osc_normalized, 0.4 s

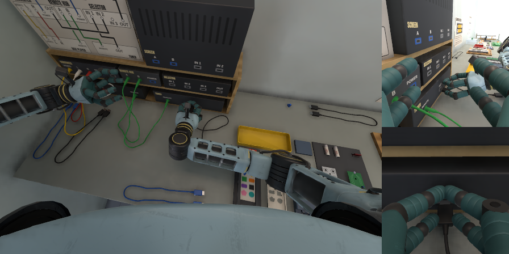R 510 -1 855, 93 -17 -33, -18 -98 0, 0, tips 19 -6 130, 19 5 130, -19 15 130, -19 -15 130. L 484 243 1006, 15 -98 9, -99 -15 1, 59, tips 19 38 131, 19 -38 131, -19 -38 131, -19 38 131. Base. Head 0 60. Camera 119 2 1375, 49 0 -87, 0 -100 0

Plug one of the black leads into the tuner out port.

[-0.012, 0.004, -0.004, 0.000, 0.000, 0.000, 1.00, 0.000, 0.000, 0.000, 0.000, 0.000, 0.000, 0.000, 0.000, 0.000, 0.000, 0.000, 0.000, 0.000, 0.000, 0.000, 0.000, 0.000, 0.000, -0.07, 0.000, 0.000, 0.000, 0.000, 0.000, 0.000, 0.000, 0.000, 0.000, 0.000, 0.000, 0.000, 0.000, 0.000, 0.000, 0.000, 0.000]
